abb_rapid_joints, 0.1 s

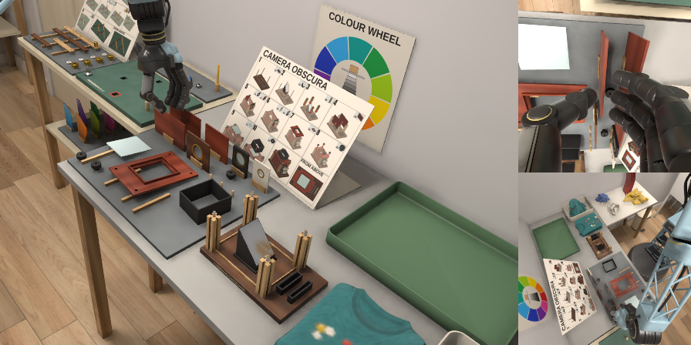R joints 2 48 32 95 -46 49 55, 758 198 134, 10 -15 -98, 99 -2 10, 17, tips 0 -22 175, 30 18 178, 0 18 178, -30 18 178. Torso joints 530. Camera 55 -749 768, 62 52 -59, 69 -72 10
MoveAbsJ [2.4,47.9,31.8,95.1,-45.9,49.2,54.5], vmax, fine, tool0;
g_MoveTo 17.5;
Set_thumb [0.0,-22.4,175.3];
Set_index [30.3,18.0,178.0];
Set_middle [0.0,18.4,177.7];
Set_ring [-30.3,18.2,177.6];
Set_torso [530.3];

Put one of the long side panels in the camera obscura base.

MoveAbsJ [2.5,47.9,31.8,95.3,-46.0,48.9,54.5], vmax, fine, tool0;
g_MoveTo 17.4;
Set_thumb [0.0,-22.1,175.6];
Set_index [30.3,19.5,178.0];
Set_middle [0.0,19.9,177.8];
Set_ring [-30.3,19.5,178.0];
